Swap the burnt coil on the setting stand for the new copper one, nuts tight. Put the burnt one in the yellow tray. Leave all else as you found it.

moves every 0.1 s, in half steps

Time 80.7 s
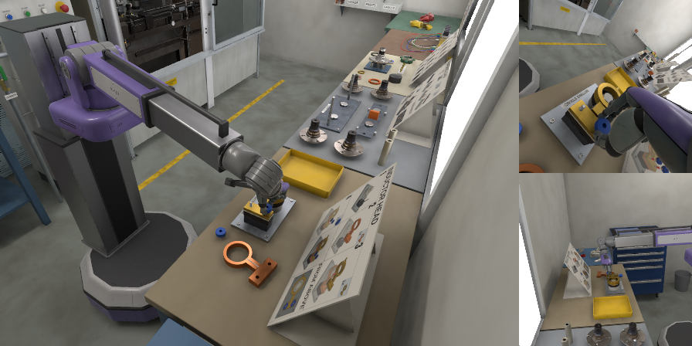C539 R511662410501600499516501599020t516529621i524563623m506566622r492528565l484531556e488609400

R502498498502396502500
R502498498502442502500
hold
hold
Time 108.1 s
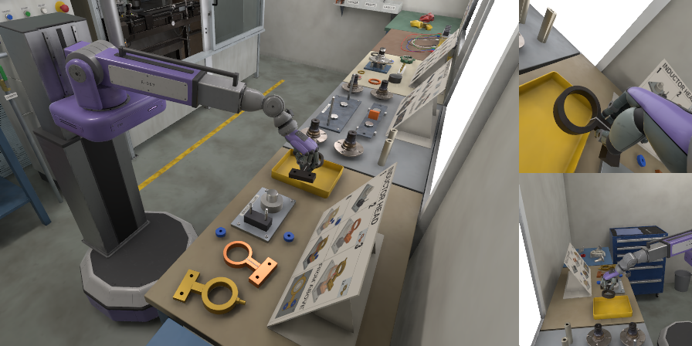C539 R546663460504599487586490450015t515533622i524563623m505564622r492529564l483531556e493613481

R529534533498502526500
R513514518500502514500
hold
hold
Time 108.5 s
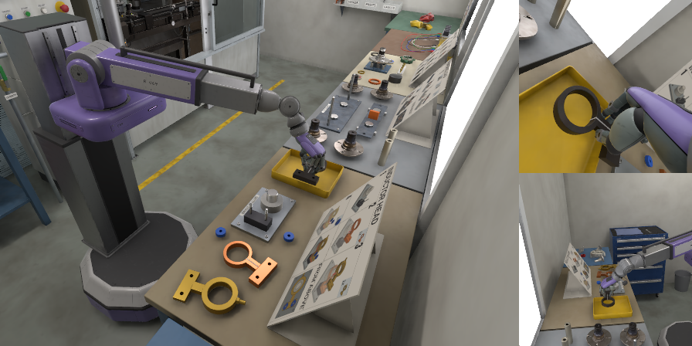C539 R550668464492599487586500449015t515533622i524563623m505564622r492529564l483531556e503615485

hold
hold
hold
hold
R500494502502482500500
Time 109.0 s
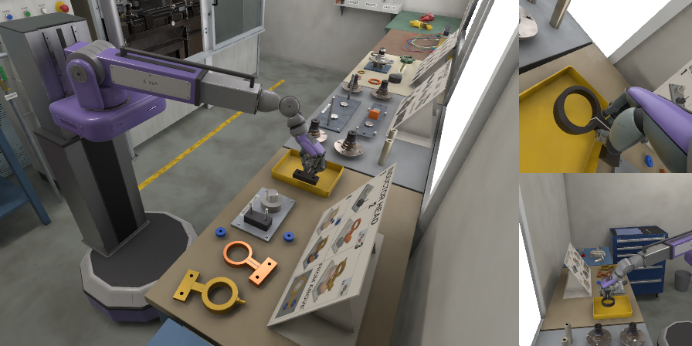C539 R550668464492599487586500450015t515533622i524563623m505564622r492529564l483531556e503615485

R501494508504464501500
R502494512504446499500
R504494515507434497500
R504494515507428497500
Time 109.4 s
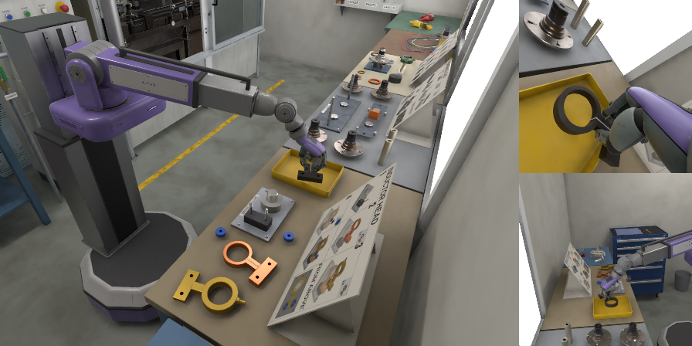C539 R551669467497599488599501485015t515533622i524563623m505564622r492529564l483531556e500615479

R504492515505428497500
R506492515503428496500
R505494517502424498500
R505494517500420498500
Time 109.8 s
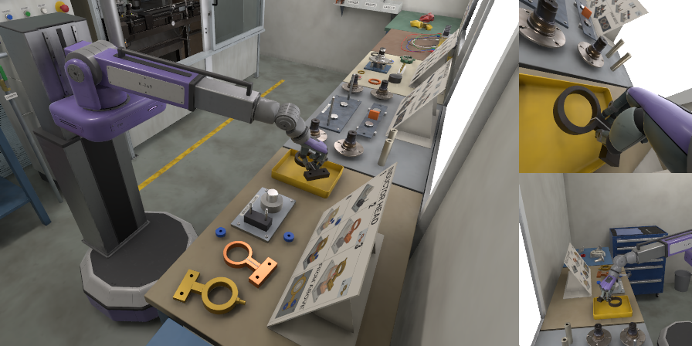C539 R553669470504599489594501535015t515533622i524563623m505564622r492529564l483531556e501615470

R505494517501418496500
R505492517499420496500
R505496517499424496500
R504510515499440496500
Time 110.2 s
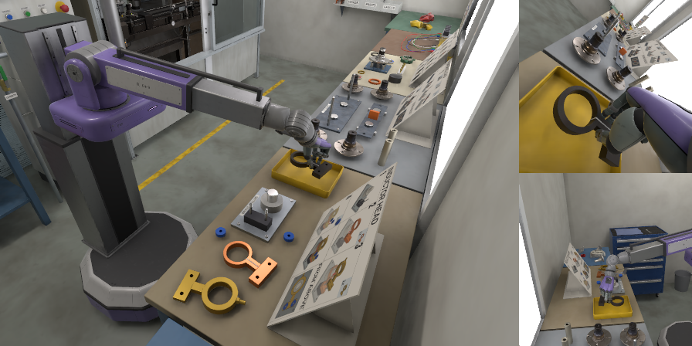C539 R555669474512599491564499577015t515533622i524563623m505564622r492529564l483531556e509615462

R503526509498460498500
R499540504500480500500
R498544502500492500500i495471488
R496536499
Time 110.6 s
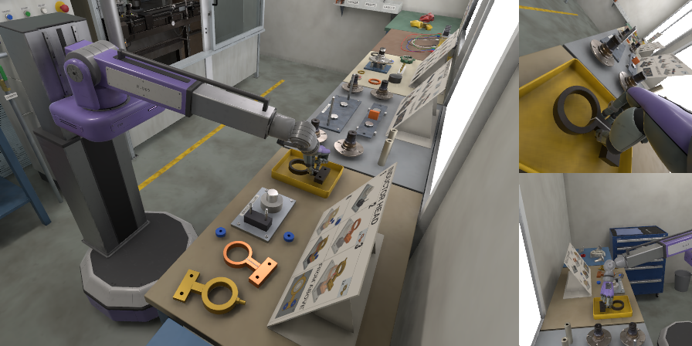C539 R555678475513599492553500585015t515533622i524563623m505564622r492529564l483531556e513622460

R496524499
hold
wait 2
R498500500t503526488i497485496m500487495r500500499
Rt500501500i500501500m500501500r500500499
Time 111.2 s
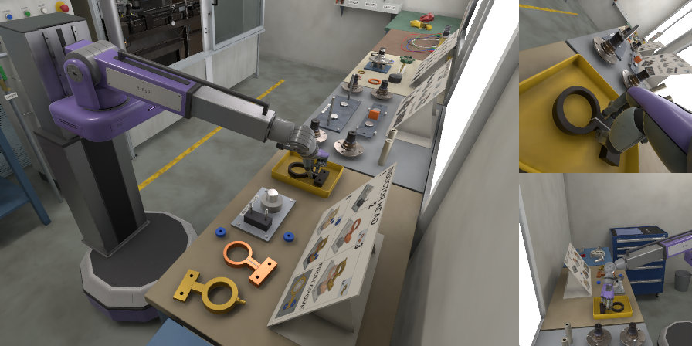C539 R555680475513599492553499585015t515533622i525563623m505564622r492529564l483531556e513626460

Rt500499500r499500500
Rm500501500r499500500
R498498500t500500499i500501500r500500499
R498496500m500501500r500500499
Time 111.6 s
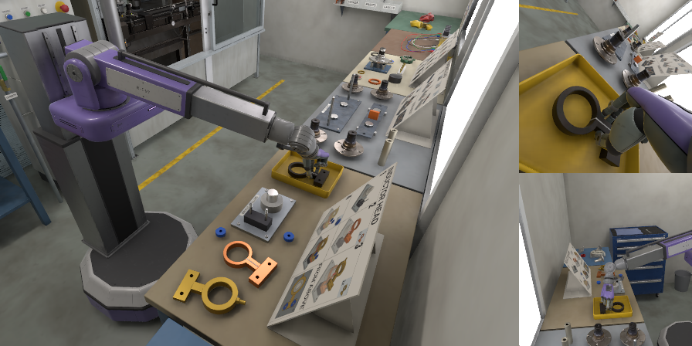C539 R555680475513599492553500585020t514530622i525565623m505566623r492529565l483531557e513626460

R496494499t500496500i500505500m500505500r500500501l500500501
R496490499t501492500i500508500m500509500r500500503l500500506
R496466497t501490500i499510500m501511500r499502509l500499507
R495440493l499501508
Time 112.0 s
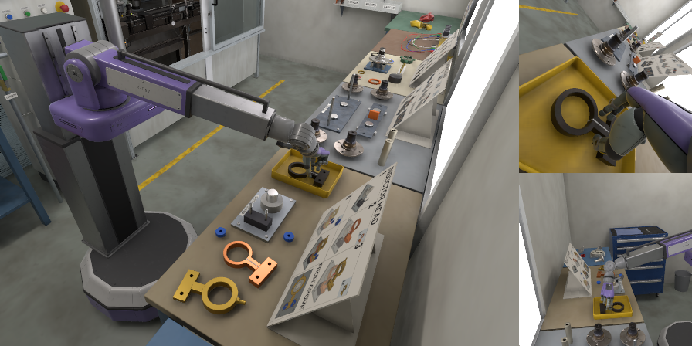C539 R555678475513599492553500585036t515523622i524572624m505575623r492529570l483530561e513624460

R482420473499500494500t500497500i499503499m501503500r499501506l500501505
R468416448498502488500m501499500r500501503
R454420423497502483500r500501503l500501502
R445428408495502479500m500498500l500501502
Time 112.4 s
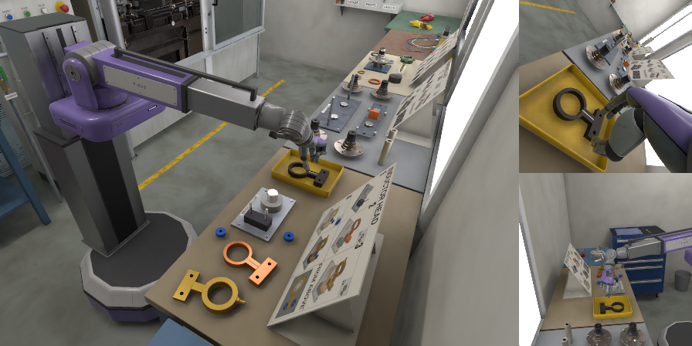C539 R549661463522597491553496585041t515519622i523575623m507576623r491531577l482531567e505611453

R438440396495502479500l500501505
R434450387495504481500r500500501l500501504
R432462383494504487500
R431472381493504491500
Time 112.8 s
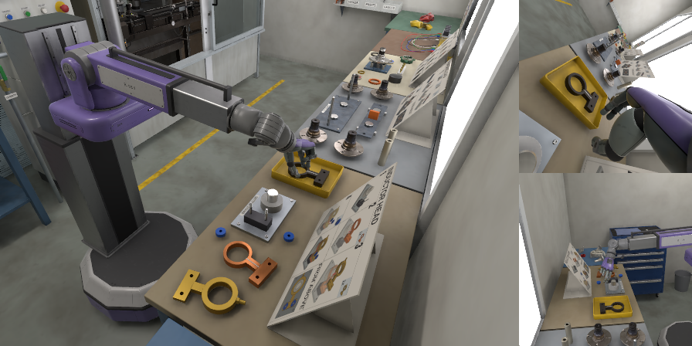C539 R537652441533593487555493583041t515519622i523575623m506575623r491531579l482532570e488605437

R433480381494504497500
R433490381494506501500
R433502379495506505500
R433514379497506508500
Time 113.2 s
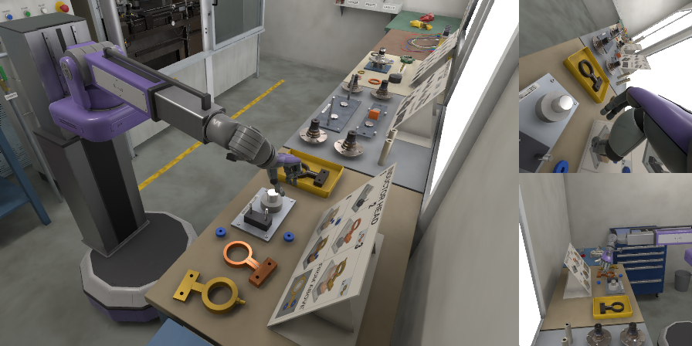C539 R524651417532593483557495582041t515519622i523575623m506575623r491531579l482532570e476603420

R435526382500504510500
R438536384504504515500
R440548386507504517500
R441556391511504520500
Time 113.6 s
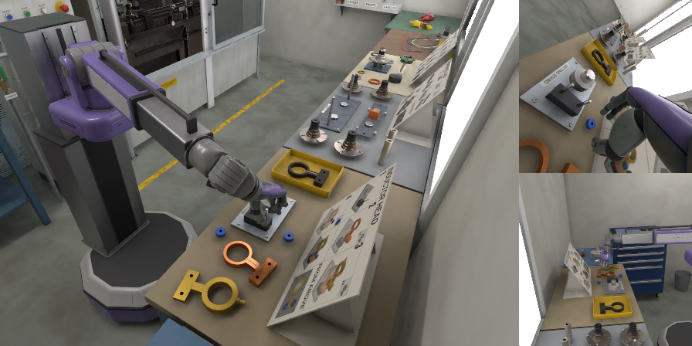C539 R511659395523596486560498580041t515519622i523575623m506575623r491531579l482532570e470607399

R448560400511504520500
R454556411511504520500
R465544433507504517500
R475530455506502511500
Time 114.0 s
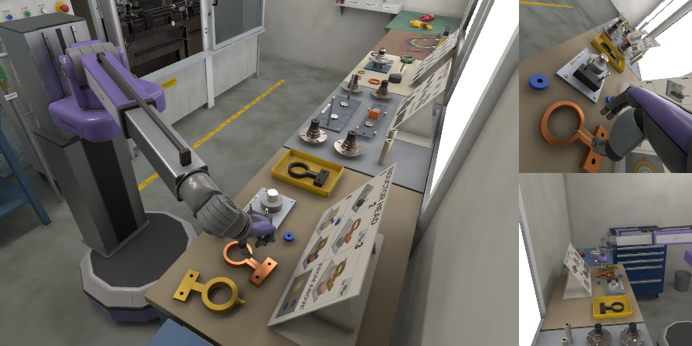C539 R503669379511599492562499579041t515519622i523575623m506575623r491531579l482532570e468616380

R486514477
hold
R498498500
hold
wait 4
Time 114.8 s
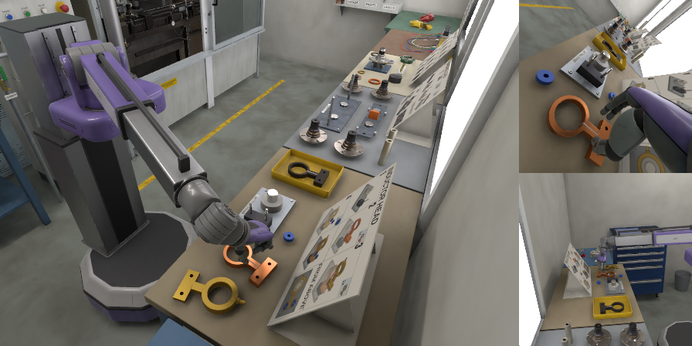C539 R502671377510599493562499579041t515519622i523575623m506575623r491531579l482532570e467617376

hold
R500498502
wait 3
R498514502500500502500
R498530502
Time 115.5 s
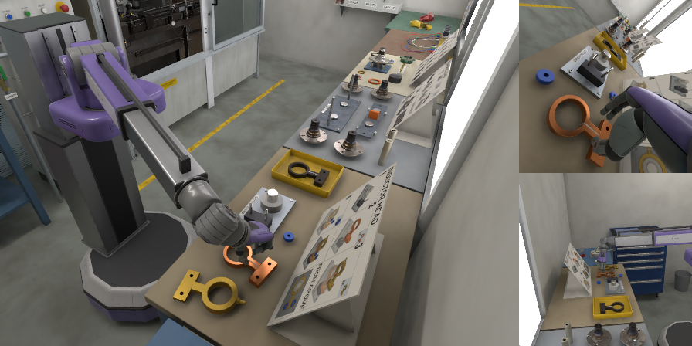C539 R502672377509599493562500579041t515519622i523575623m506575623r491531579l482532570e468618376

R500540500
R500538500
R500532500
R498526502
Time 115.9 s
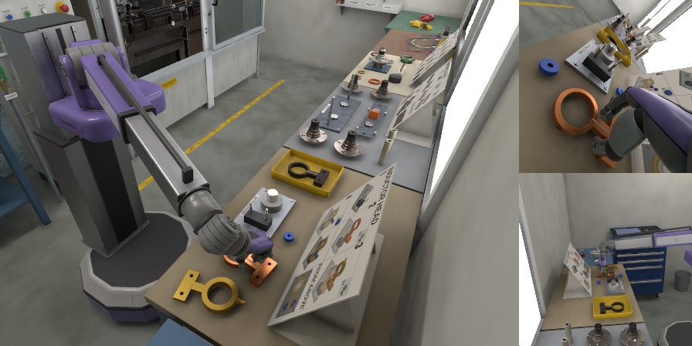C539 R502680377509599493562500579041t515519622i523575623m506575623r491531579l482532570e468625376

R498514502
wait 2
Rt500502500i500499500m500498500
Rt500505500i500496500m500495500
hold
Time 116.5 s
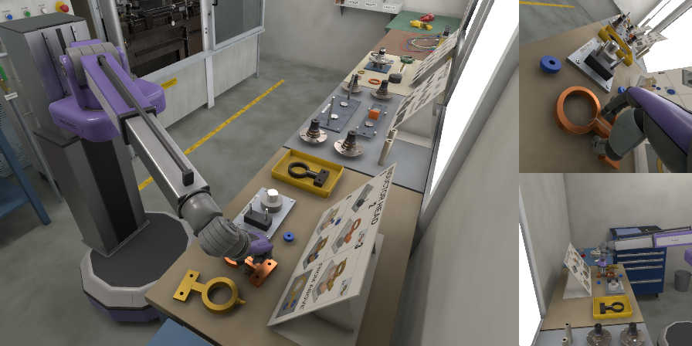C539 R502681377509599493562500579037t515521622i523574623m506573623r491531579l482532570e468627376

Rt500504500i500496500m500495500
Rt500504500i500496500m500495500
Rt500504500i500496500m500495500
Rt500504500i500496500m500495500
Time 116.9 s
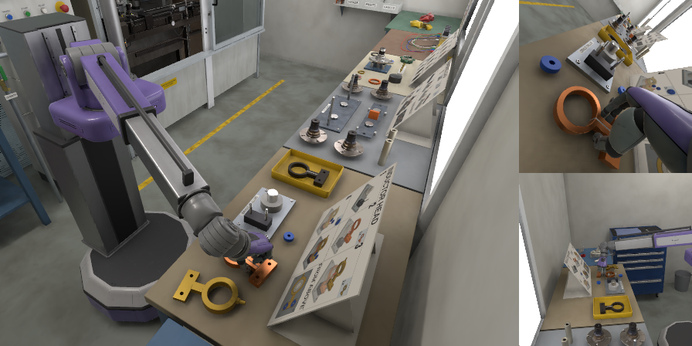C539 R502681377509599493562500579026t515526622i523568623m506567623r491531579l482532570e468626376

Rt500504500i500496500m500495500
Rt500504500i500496500m500495500
Rt500502500i500496500m500499500
Rt500499500i500495500
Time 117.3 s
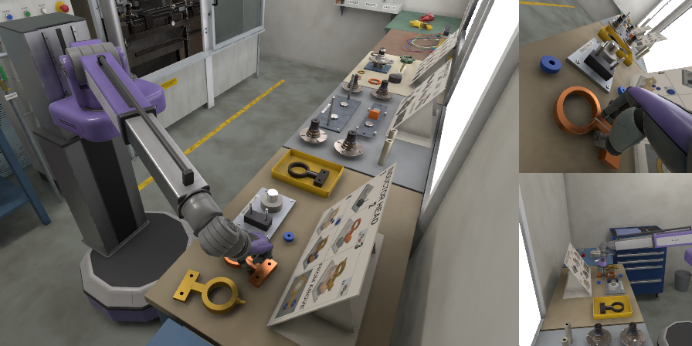C539 R502681377509599493562500579020t515529622i523564623m506564624r491531579l482532570e468626376

Rt500502499i500499500m500498499
Rt502521492i499491498m499488495r500499497l500500499
Rt505539480i497482494m499479490r500499496l501499496
R498494500t508547469i496474489m498473485r500499496
R498474502r500499496l502499496
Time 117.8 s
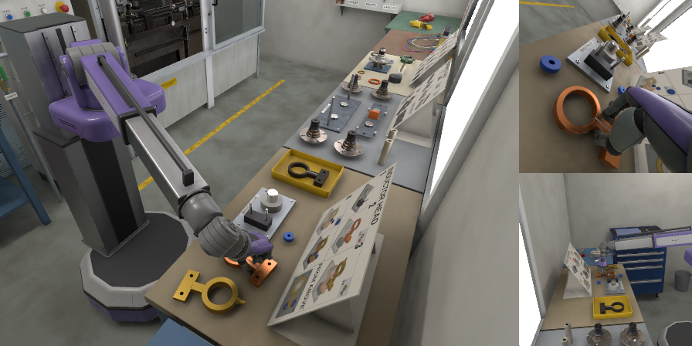C539 R502681377509599493562500579015t516531621i523562623m509562623r491530576l483531567e468626376

R498450502r500499496l502500496
R498428502i496474490r500499496l501500496
R498420502t507545470r500499496l501499496
R498418502r500499496l500499496
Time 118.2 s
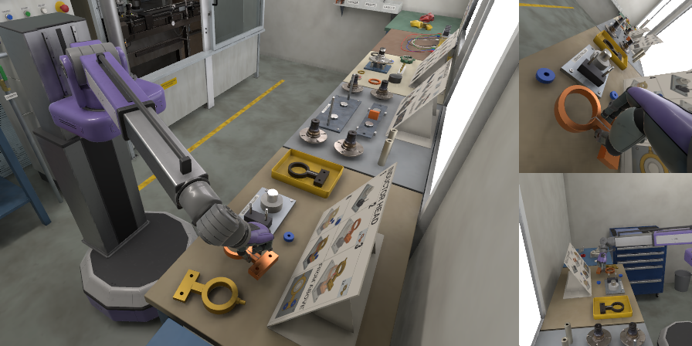C539 R502670377509599493562500579015t516532621i523563623m507562623r492529571l484531562e468617376

R499420506500504498500r500499496
R502422523499520496500r500499496l500500498
R506426546499538492500r500500496l500501498
R510440571500556486500
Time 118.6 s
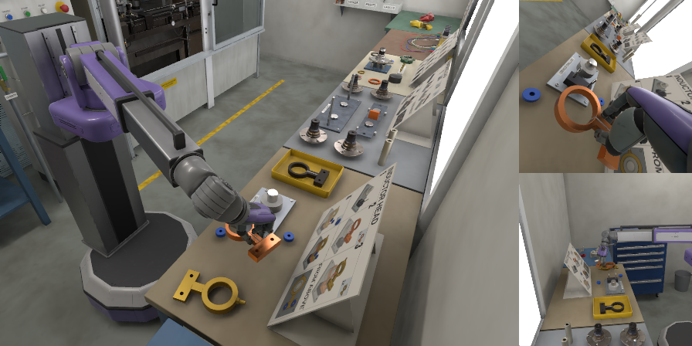C539 R503656381510599491571499570015t516532621i523563623m507562623r492528567l483531558e465605383

R514454584503568484500
R513472589507574485500r500500497
R513484589510576488500
R512494587512576490500
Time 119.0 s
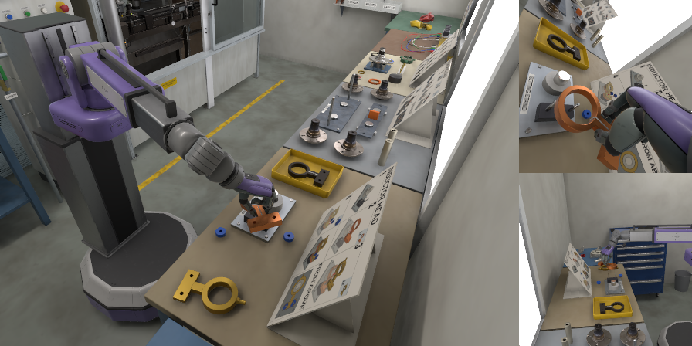C539 R506650397514598489595490529015t516532621i523563623m507562623r492528565l483531556e456602410

R512500583511576494500
R511508577510570502500
R511516567507562509500
R510522561504556515500
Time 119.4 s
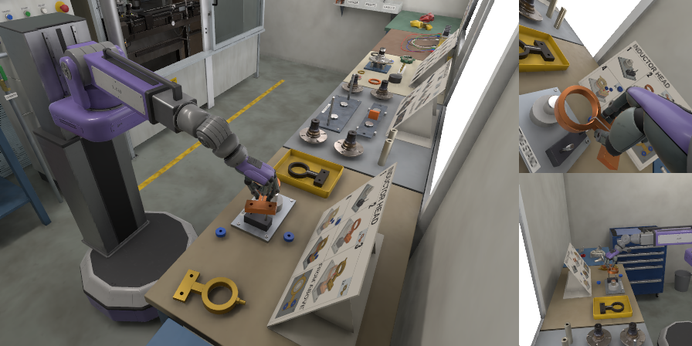C539 R509652412508599490598490481015t516532621i523563623m507562623r492528565l483531556e457604435

R511522553501552516500
R507516540498542514500
R505510529498530510500t506544471
R501504516499516506500
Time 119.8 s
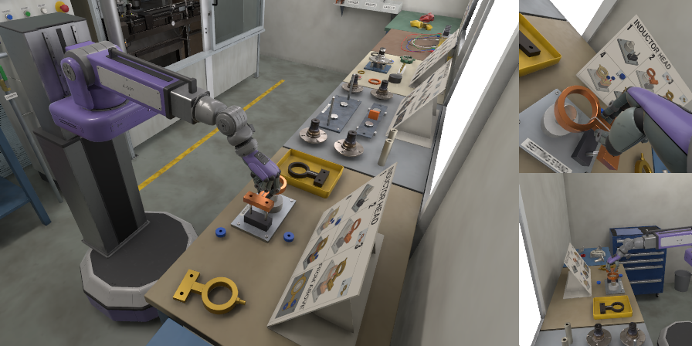C539 R510657421496599489588499453015t516532621i523563623m507562623r492528565l483531556e464605449

hold
hold
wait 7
R496494499
hold
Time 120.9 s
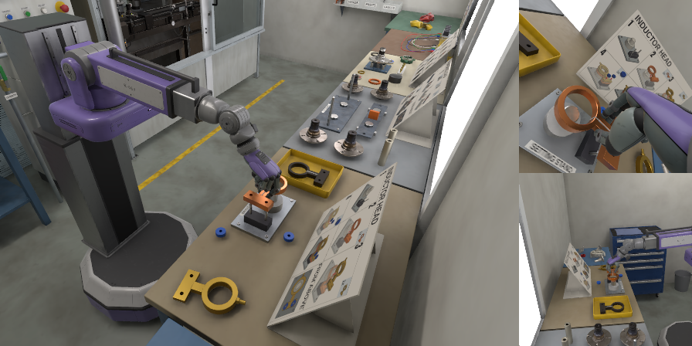C539 R510657422494599489587500451015t516532621i523563623m507562623r492528565l483531556e465605450

Rt505544471
hold
hold
R498496500500498500500
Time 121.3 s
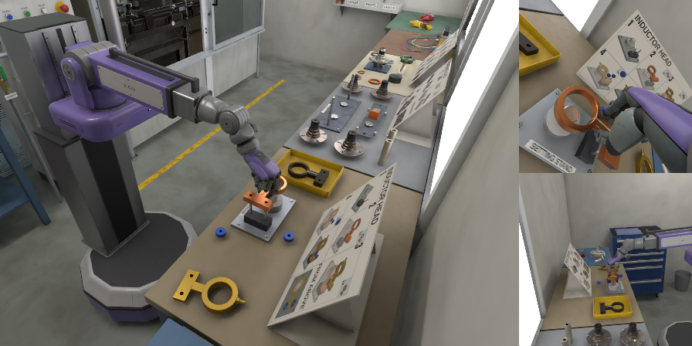C539 R510657422494599489587500451015t516532621i523563623m507562623r492528565l483531556e465605450

R496500499502494498500
R496502499505492497500
R496504499505492497500
R498504500
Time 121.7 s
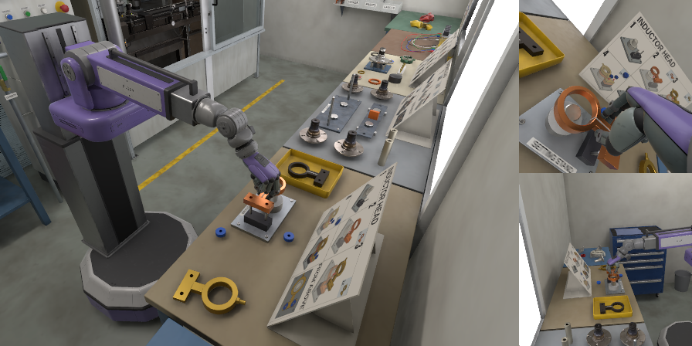C539 R510659421496600492589500455015t516532621i523563623m507562623r492528565l483531556e464606448

R498504500502498498500
R496506499502500498500
R496506499502500498500
R496506499
